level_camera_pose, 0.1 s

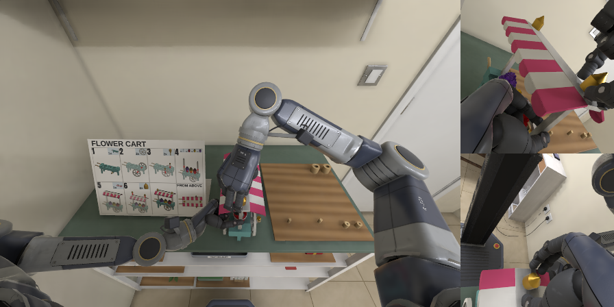R 28 353 228, 0 100 0, -51 0 -86, 34, tips 15 22 124, 24 71 125, 7 72 125, -10 40 66, -21 39 59. L 27 452 229, 96 26 -8, -8 0 -100, 0, tips 15 -34 124, 16 -55 126, 7 -45 63, -10 -43 56, -22 -42 51. Base. Head 0 41. Camera 607, 0 66 75, 100 0 0
R507588307500600500449500414034t500500500i500500500m500500500r500500500l500500500 L507613307596526492492500400000t500500500i500500500m500500500r500500500l500500500 B500500500 E500500

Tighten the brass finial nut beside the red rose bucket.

R507588307500600500449500414025t500505500i500496500m500495500l501500499 Lt502482494i503516494l501500500
